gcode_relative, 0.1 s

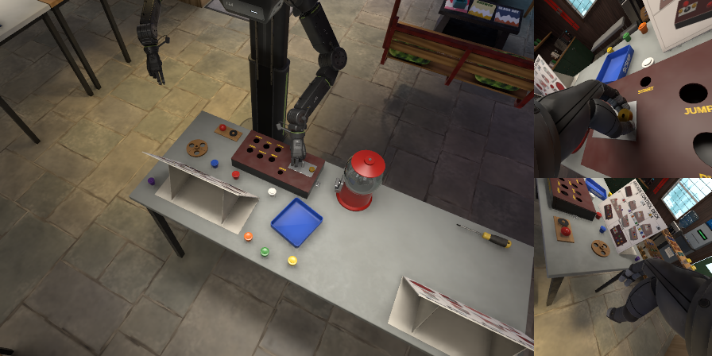R 396 -299 1013, 0 0 -100, 76 65 0, 50, tips 13 8 104, 20 71 106, 5 71 105, -8 34 56, -18 33 50. L 440 417 876, 1 1 -100, -86 -51 -2, 18, tips 13 -23 104, 20 -54 105, 5 -55 104, -8 -33 52, -17 -33 47. Base. Camera 1253 720 2090, -47 -25 -84, -47 88 0

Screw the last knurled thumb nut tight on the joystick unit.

T1 G91 G1 X-0.2 Y0.6 Z0.2 A0.0 B0.0 C0.0 S50.3
T2 G91 G1 X-0.3 Y0.7 Z0.6 A-0.3 B-0.1 C-6.4 S3.6
T2 M100 (thumb) -1.0 -0.4 -0.3
